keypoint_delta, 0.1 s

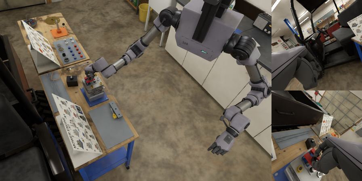R -236 1036 910, 0 100 0, -79 0 62, 2, tips 16 35 123, 21 59 125, 5 45 63, -12 43 56, -28 40 51. L 502 976 381, -30 94 -18, 62 34 71, 0, tips 21 -44 80, 20 -47 125, 5 -44 74, -11 -40 66, -27 -37 60. Base. Camera 1256, 7 78 62, 100 -9 0

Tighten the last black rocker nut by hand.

R500498500496500503504500497t501503499i500497499m500500500r500500501l500500500 L500500500t500499500i500500500m500500500r500500500l500500500 B500500500
